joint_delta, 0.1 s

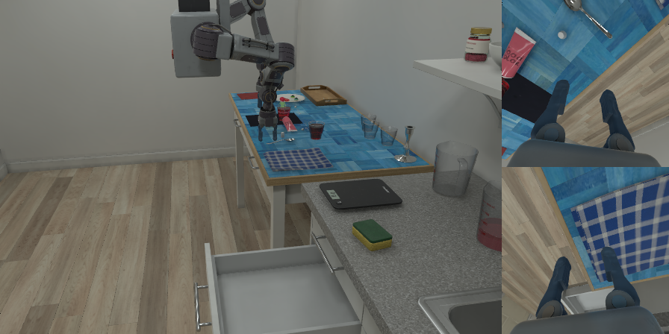R joints 80 -8 58 89 59 10 -83, 267 9 946, 0 0 -100, 100 -1 0, 44. L joints 119 29 13 122 25 4 -78, 293 265 1016, 1 0 -100, -87 -50 -1, 44. Torso joints 689. Base. Camera 21 -1605 1546, 10 91 -41, 99 -11 -1

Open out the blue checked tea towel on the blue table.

R501503500503500501500500 L499498502500500500503500 B507525514
